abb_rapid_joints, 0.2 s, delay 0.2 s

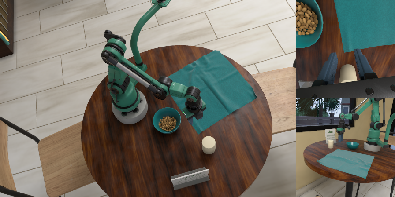R joints -9 12 134 0 90 37, 281 46 827, 0 1 -100, 46 89 0, 30. Camera 560 -387 1866, -39 35 -85, 84 52 -17
MoveAbsJ [-9.0,12.0,133.9,0.5,90.2,36.6], vmax, fine, tool0;
g_MoveTo 30.2;

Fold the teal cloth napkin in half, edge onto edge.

MoveAbsJ [-8.4,14.0,136.2,0.1,90.2,37.1], vmax, fine, tool0;
